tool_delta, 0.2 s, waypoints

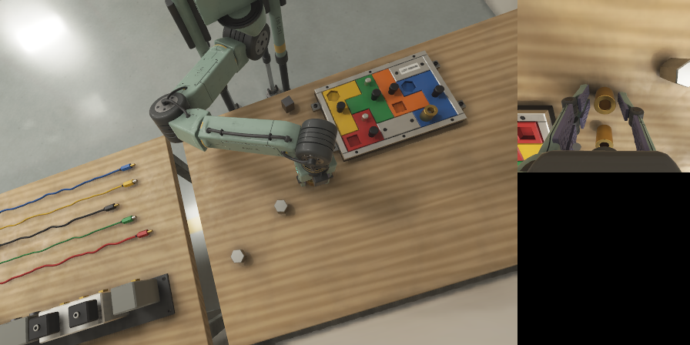R 27 743 206, 0 100 0, -96 0 -29, 47. Base. Camera 769, -16 94 29, 99 16 0

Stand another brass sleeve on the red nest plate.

R500500500500500500460
